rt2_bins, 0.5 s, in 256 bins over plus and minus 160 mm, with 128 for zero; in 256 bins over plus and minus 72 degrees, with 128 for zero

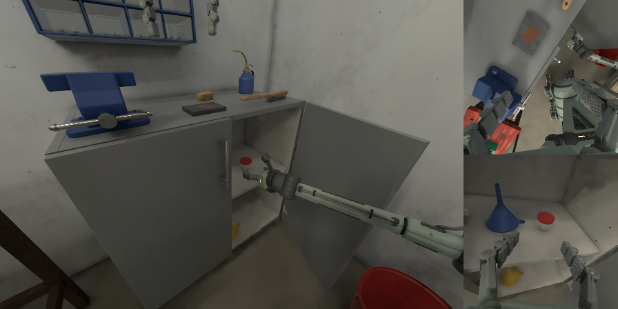R 739 12 80, 81 41 -42, 45 -89 -1, 88. L 556 190 542, 0 0 -100, 0 -100 0, 116. Camera 157 16 496, 85 15 -50, 17 -99 0

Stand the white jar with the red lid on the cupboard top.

0 178 146 105 127 130 128 61 128 128 128 128 128 128 0
